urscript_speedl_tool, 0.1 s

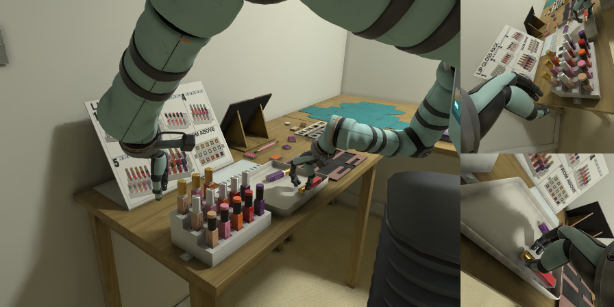R 201 436 862, 7 99 7, -71 0 70, 21, tips 13 23 104, 18 56 106, 3 57 105. L -131 292 557, 0 100 0, 6 0 -100, 21, tips 13 -22 104, 18 -56 105, 4 -56 105. Base. Camera 466, 0 37 93, 100 0 0

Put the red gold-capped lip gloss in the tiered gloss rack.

speedl(in_tool([-0.002, 0.000, 0.010, 0.00, 0.00, 0.00]), a=5) # right
rq_move(190) # right
set_thumb([0.000, 0.000, 0.000]) # right
set_index([0.000, 0.000, 0.000]) # right
set_middle([0.000, 0.000, 0.000]) # right
speedl(in_tool([0.000, 0.000, 0.000, 0.00, 0.00, 0.00]), a=5) # left
rq_move(187) # left
set_thumb([0.000, 0.000, 0.000]) # left
set_index([0.000, 0.000, 0.000]) # left
set_middle([0.000, 0.000, 0.000]) # left
set_base([0.000, 0.000, 0.00])
